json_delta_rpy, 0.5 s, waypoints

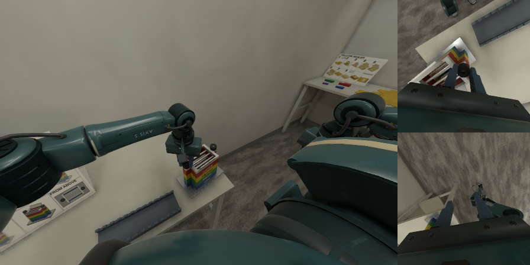R 129 -460 225, 0 0 -100, -99 17 0, 50. L 387 -169 166, 0 0 -100, 67 74 0, 27. Base. Head -32 40. Camera 101 -46 576, 65 -41 -64, -53 -85 0

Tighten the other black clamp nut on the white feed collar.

{"right": {"position": {"x": -0.1, "y": 0.1, "z": 0.0}}, "left": {"position": {"x": 0.3, "y": 0.3, "z": -0.1}, "rotation": {"roll": 0.0, "pitch": 0.0, "yaw": -31.2}, "grip": 0.21}}
